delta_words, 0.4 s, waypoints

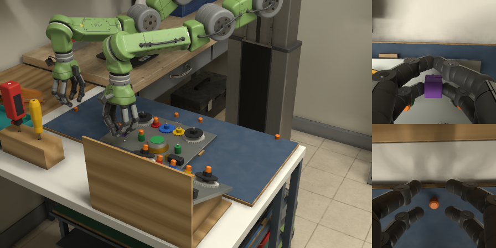R -405 744 1452, 0 100 0, 53 0 85, 27, tips 18 -21 147, 18 21 147, -18 21 146, -18 -21 146. L -204 722 1206, -7 99 -12, -85 1 53, 0, tips 18 5 146, 18 -6 146, -18 -17 146, -18 16 146. Base. Camera 793, 0 50 86, 100 1 0

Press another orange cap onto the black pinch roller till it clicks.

R right 0 open 1t500500500i500500500m500500500r500499500 L left 2 down 11 near 1 tipaway 0t500490495i500515492m500513495r500487495 B500500500
